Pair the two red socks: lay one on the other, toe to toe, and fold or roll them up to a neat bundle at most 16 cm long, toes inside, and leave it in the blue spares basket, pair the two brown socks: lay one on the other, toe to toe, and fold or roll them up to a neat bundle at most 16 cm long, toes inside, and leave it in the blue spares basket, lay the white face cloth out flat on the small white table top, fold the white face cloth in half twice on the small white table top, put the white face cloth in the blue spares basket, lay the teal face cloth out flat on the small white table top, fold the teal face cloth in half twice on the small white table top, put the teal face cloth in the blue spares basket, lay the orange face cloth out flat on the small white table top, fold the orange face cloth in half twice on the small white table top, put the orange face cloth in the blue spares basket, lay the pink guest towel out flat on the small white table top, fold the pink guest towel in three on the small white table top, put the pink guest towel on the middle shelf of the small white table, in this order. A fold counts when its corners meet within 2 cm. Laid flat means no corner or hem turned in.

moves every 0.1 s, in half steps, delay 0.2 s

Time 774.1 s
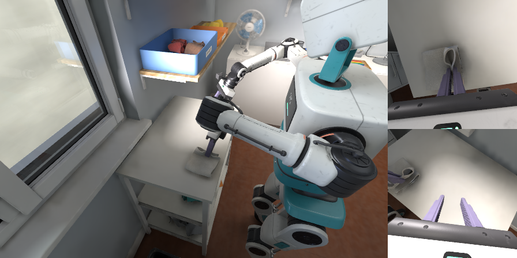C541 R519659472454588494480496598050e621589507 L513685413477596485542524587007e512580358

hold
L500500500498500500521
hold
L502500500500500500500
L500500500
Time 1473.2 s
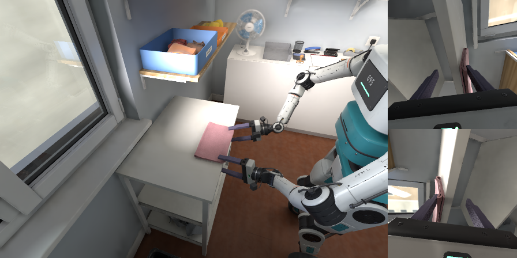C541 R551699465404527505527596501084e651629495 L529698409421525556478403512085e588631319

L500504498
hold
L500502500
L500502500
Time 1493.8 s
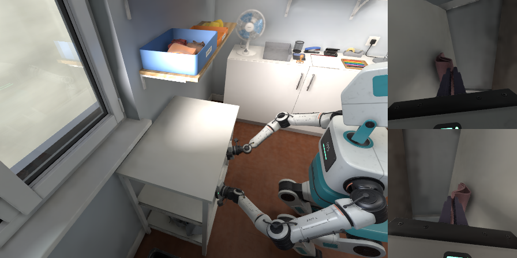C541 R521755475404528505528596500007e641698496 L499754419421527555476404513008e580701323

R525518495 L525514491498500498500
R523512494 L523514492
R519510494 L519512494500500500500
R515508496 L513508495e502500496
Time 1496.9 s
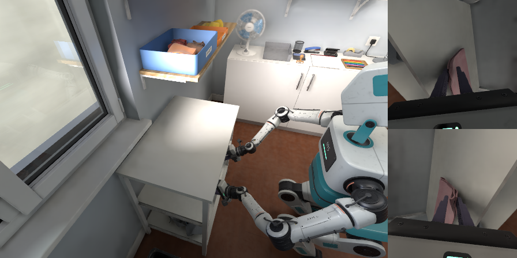C541 R531765472416555504555584497025e639689499 L509765416431554549454416527026e576693322

R498500500501500492500 L498498502495500493500
R500500500500500496500
R500498500500500500506
hold
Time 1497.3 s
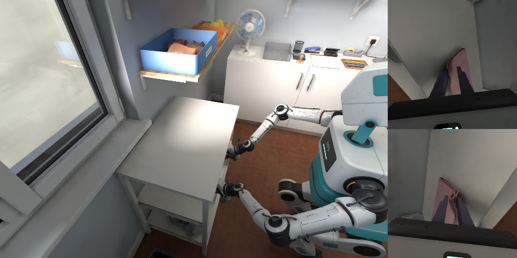C541 R529764472421561504561579497025e636684498 L508765416435560546449420531029e574689324

hold
hold
R500502500500500500497
hold
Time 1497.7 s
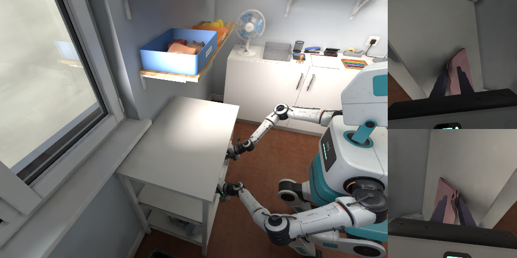C541 R530764472421561503561579497031e636684499 L508765416435560546449420531029e574689324

hold
hold
R504500498500500496500 L506500499498500498500
R511500495499500494500e494482501 L512500497498500496505
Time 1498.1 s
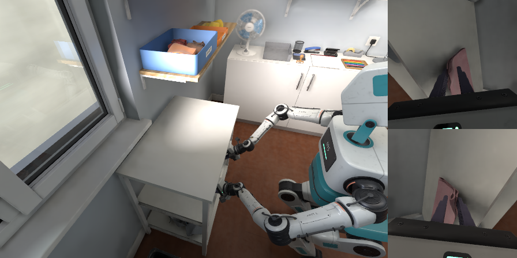C541 R530764472421561503561579497028e636685498 L508765416435560546449420531029e574689324

R515500494e496484504 L515500496498500496500
R517500494500500496500e501492506 L517500494498500496500e496488496
R517500494500500496504e505496507 L519500494498500498500
R517500496500500500500e509498509 L519498494500500500497
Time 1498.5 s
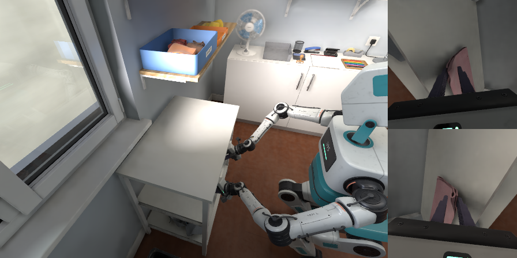C541 R532765471423563503563577497028e635682499 L511765415436562546447422532034e573688323

R519502496 L517502494
R519500494500500502500 L517500494
R517498492500500504500 L519498496502502504500
R517496494501500506500 L517496494503500506504
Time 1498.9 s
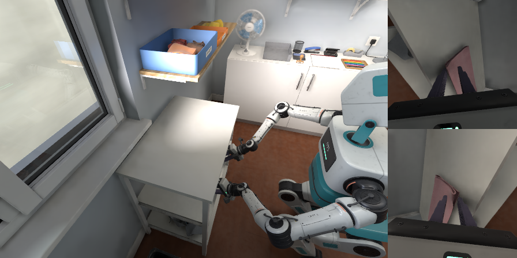C541 R536764470423563503563577497032e637682501 L515765414436562546446422532031e574687321

R517494496501500508500 L517496494503500506500
R519492494501500508504 L515494494503500506506
R519494496501500508500 L517494496505500507500
R517492496499500508505 L517492496505500507500
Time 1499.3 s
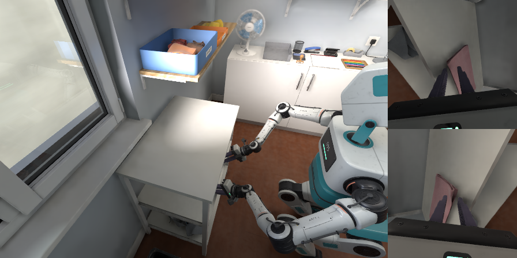C541 R540763468420560504560580497032e640684503 L518764413434559547450419530031e575689318

R517492496499500508500 L517494496503500506500
R515492492501500508500 L517494496503500506503
R515494494501500508500 L517492494505500507500
R515494494501500508500 L517492492505500507500
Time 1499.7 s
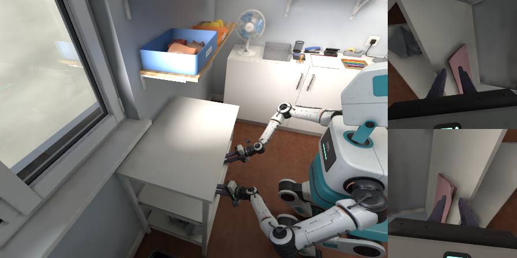C541 R544762467417555504555584498037e644687505 L522762412431554549454416528040e576691315

R513492495501500506500 L515494496503500506500
R508496497500500504505 L510496497504500504500
R504498500500500504500 L504498498502500502500
hold
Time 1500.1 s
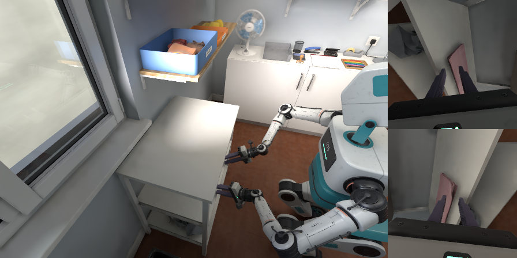C541 R547760466414550504550586498037e647689506 L526760410429549551458413525040e579694312

hold
R500500500500500500505
hold
hold
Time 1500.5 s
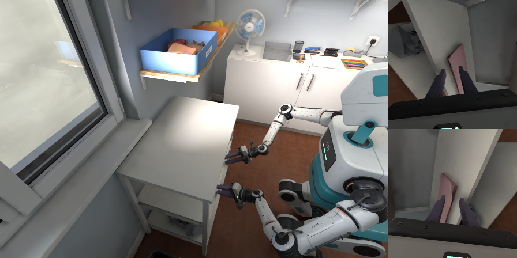C541 R547760466413549504549587498042e648690506 L526760410429548551458413525040e579694311

R511490495500500498503 L510488499500500500506
R521478492500500498510 L521474496498500498513
R525466491500500496500 L525464495e493476489
R527460489498500496506 L529458495498500498520
R525454491498500496500e506466517 L529456495496500496500
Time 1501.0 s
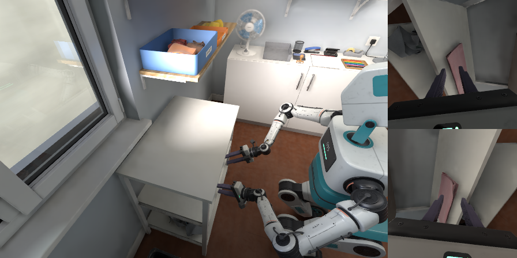C541 R550757465414551504551586498052e649688507 L529757409429549550457413525040e579693310

R523452488501500494506e502464514 L526454497496500496505
R522454486501500494500e499466510 L522452498498500496500
R520454486501500494504 L522452500498500496504
R515450488499500494500 L522452502497500494500
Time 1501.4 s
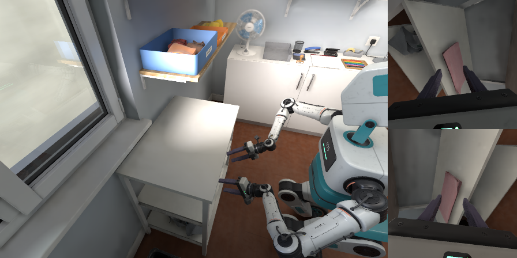C541 R556747462416554504554584498065e650681511 L535747408431552549455415527065e577687308

R513448487499500494500 L520454502497500494500
R509458489 L514460501496500496500
R505470492500500496500 L510472503
R502486496 L506484503
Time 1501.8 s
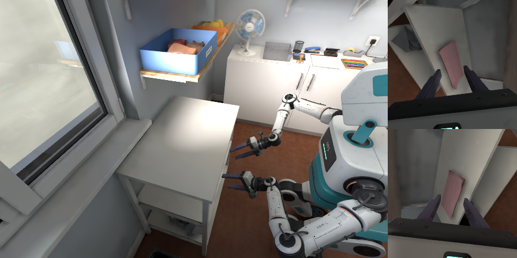C541 R559736459418558503558582498069e650674513 L539736409433556549452417529069e575681306

R500494498500500500504 L502494500500500500505
L500500500
hold
hold
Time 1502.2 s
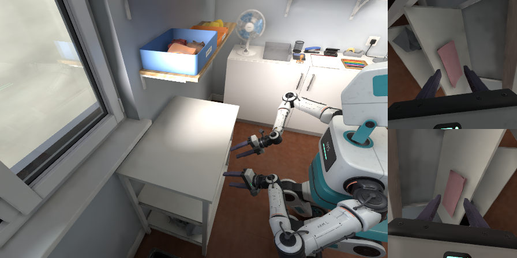C541 R560733458419559503559581498069e650672513 L540733409433557548451418530069e575679307

R500502500500500500497
L500500500500500500497
hold
hold
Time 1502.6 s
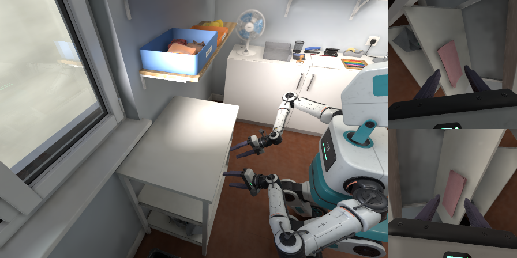C541 R560733458419559503559581498073e650672513 L540733409433557548451418529074e575679307

hold
hold
hold
hold
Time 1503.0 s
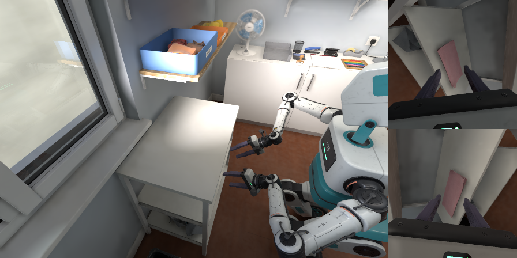C541 R560733458419559503559581498070e650672513 L540733409433557548451418529071e575679307

hold
hold
hold
hold
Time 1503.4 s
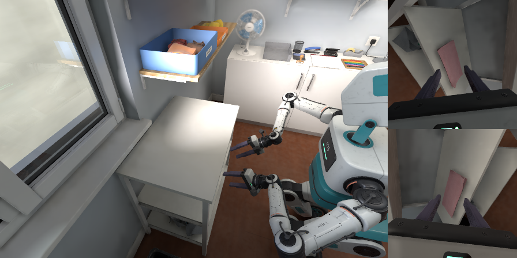C541 R560733458419559503559581498070e650672513 L540733409433557548451418529071e575679307

hold
hold
hold
hold
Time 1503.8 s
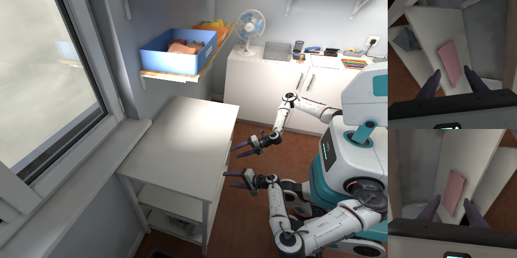C541 R560733458419559503559581498070e650672513 L540733409433557548451418529071e575679307

done
